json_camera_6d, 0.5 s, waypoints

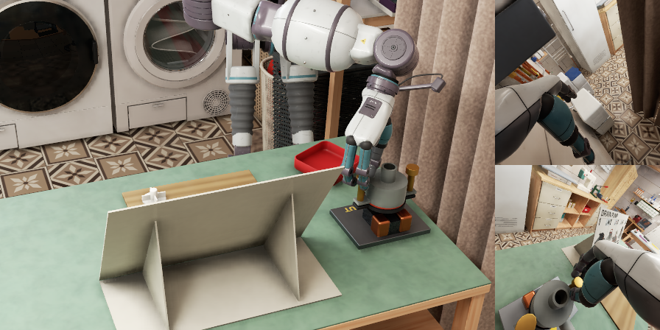R 235 21 1657, -3 85 53, -61 40 -68, 23, tips 21 35 153, 34 77 155, 8 79 154. L 925 -223 1964, -3 84 53, -11 -53 84, 119, tips 21 13 152, 30 -130 154, 6 -130 154. Camera 1035, 2 -85 -53
{"right": {"position": [0.235, 0.021, 1.657], "rotation": [0.790, 0.342, -0.508, -0.612, 0.404, -0.680], "gripper": 0.023, "thumb": [0.021, 0.035, 0.153], "index": [0.034, 0.077, 0.155], "middle": [0.008, 0.079, 0.154]}, "left": {"position": [0.925, -0.223, 1.964], "rotation": [-0.993, 0.039, -0.111, -0.115, -0.534, 0.838], "gripper": 0.119, "thumb": [0.021, 0.013, 0.152], "index": [0.030, -0.130, 0.154], "middle": [0.006, -0.130, 0.154]}}

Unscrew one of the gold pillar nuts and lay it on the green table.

{"right": {"position": [0.233, 0.020, 1.657], "rotation": [0.961, -0.123, 0.247, 0.274, 0.522, -0.808], "gripper": 0.002, "thumb": [0.023, 0.061, 0.145], "index": [0.032, 0.065, 0.150], "middle": [0.009, 0.066, 0.150]}, "left": {"position": [0.923, -0.224, 1.963], "rotation": [-0.993, 0.040, -0.111, -0.115, -0.533, 0.838], "gripper": 0.119, "thumb": [0.021, 0.013, 0.152], "index": [0.030, -0.130, 0.154], "middle": [0.006, -0.130, 0.154]}}
